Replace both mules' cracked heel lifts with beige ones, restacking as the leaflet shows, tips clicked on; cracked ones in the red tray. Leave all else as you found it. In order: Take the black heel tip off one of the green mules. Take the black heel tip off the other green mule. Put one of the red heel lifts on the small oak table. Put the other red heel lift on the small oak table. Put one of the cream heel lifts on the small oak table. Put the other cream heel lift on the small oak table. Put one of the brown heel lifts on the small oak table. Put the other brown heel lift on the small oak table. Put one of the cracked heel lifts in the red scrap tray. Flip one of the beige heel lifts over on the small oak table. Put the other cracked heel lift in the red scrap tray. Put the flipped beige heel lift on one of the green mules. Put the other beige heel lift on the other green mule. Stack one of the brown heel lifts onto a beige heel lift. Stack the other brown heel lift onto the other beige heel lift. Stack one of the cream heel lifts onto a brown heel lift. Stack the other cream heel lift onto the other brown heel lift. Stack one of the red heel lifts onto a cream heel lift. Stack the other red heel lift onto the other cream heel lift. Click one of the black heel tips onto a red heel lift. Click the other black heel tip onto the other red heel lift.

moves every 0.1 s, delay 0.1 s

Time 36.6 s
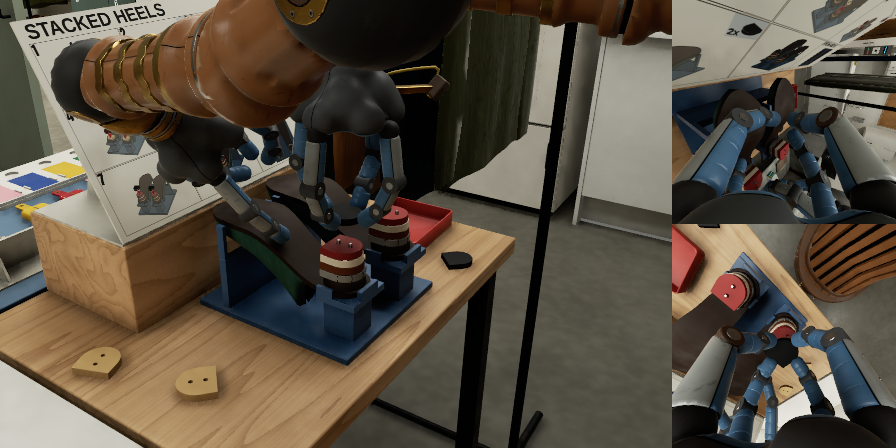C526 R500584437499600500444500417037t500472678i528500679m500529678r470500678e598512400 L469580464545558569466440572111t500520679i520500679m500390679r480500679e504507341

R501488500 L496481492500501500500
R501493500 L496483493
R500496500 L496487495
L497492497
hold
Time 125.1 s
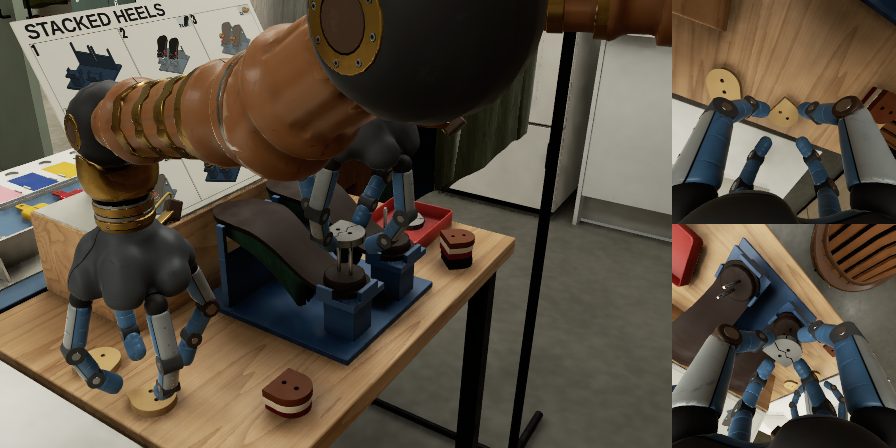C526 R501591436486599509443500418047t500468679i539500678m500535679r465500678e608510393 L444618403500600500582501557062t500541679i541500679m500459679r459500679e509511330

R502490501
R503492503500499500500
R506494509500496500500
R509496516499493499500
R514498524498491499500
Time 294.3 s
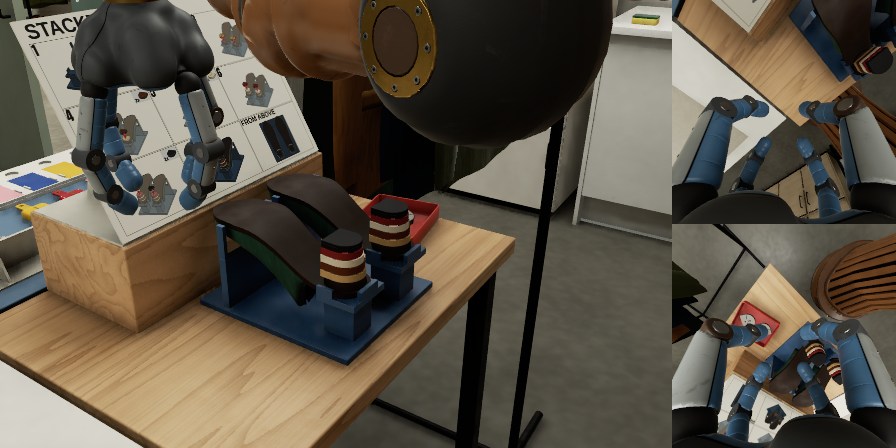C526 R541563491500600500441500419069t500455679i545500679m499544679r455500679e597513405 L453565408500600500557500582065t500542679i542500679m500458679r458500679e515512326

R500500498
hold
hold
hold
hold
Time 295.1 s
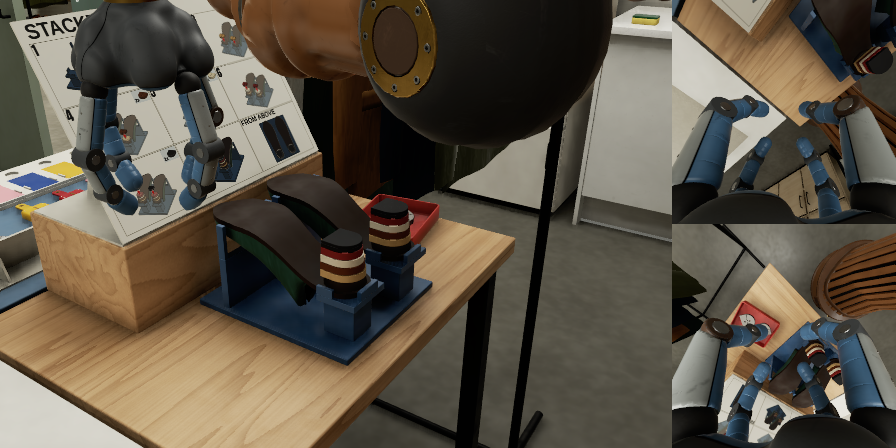C526 R541563490500600500441500419069t500455679i545500679m499544679r455500679e597513405 L453564408500600500557500582065t500542679i542500679m500458679r458500679e515512326

done
